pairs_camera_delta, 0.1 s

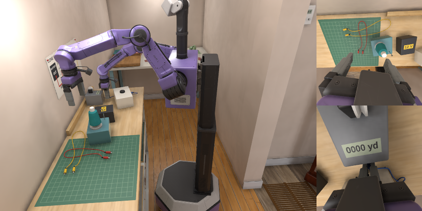R -384 -68 1608, 5 87 50, -4 -50 87, 10. L -395 -36 1030, 5 87 50, 18 -50 85, 94. Base. Camera 770, -5 -87 -50

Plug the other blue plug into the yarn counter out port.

R: position x=-7 y=+1 z=+0 grip=-10 | L: position x=+0 y=+0 z=+0 | base forward=+0 left=+0 turn_left=+0.0
